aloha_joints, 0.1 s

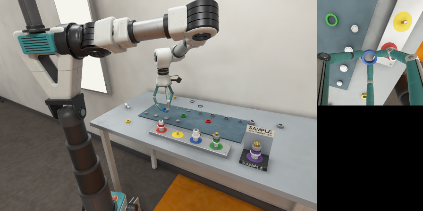R joints 60 105 -85 128 -99 66 59, 238 -408 116, 0 1 -100, -83 56 1, 30, tips 0 -23 198, 18 10 199, -18 10 199. Torso joints 506. Base. Camera -649 -550 561, 89 18 -42, 16 -98 -8
[1.045, 1.839, -1.487, 2.241, -1.728, 1.153, 1.032, 0.17, 0.000, -0.023, 0.198, 0.018, 0.010, 0.199, -0.018, 0.010, 0.199, 0.506, 0.000, 0.000, 0.000]

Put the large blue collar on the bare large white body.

[1.028, 2.003, -1.559, 2.206, -1.674, 1.051, 0.827, 0.09, 0.000, -0.006, 0.193, -0.005, -0.004, 0.190, 0.004, -0.004, 0.190, 0.507, 0.000, 0.000, 0.000]
